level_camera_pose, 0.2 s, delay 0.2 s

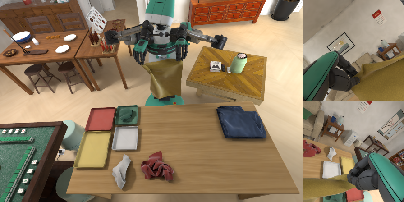R -118 599 790, -11 97 -22, -46 -24 -85, 0, tips 16 44 124, 22 48 125, 4 52 127, -13 47 122, -28 49 110. L 115 600 799, -9 77 -64, 11 64 76, 2, tips 15 -38 125, 18 -55 127, 4 -55 127, -13 -47 122, -28 -49 109. Base. Camera 1108, -7 79 61, 100 9 0
R470650447489597478454476415000t500500500i500500500m500500500r500500500l500500500 L529650450491577436511564576002t500500500i500500500m500500500r500500500l500500500 B500500500

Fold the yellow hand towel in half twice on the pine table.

R471650448489597478454475415000t502521491i498490495m501489495 L529650450491576436511564576000t503474489i501519492m500508496l500499500
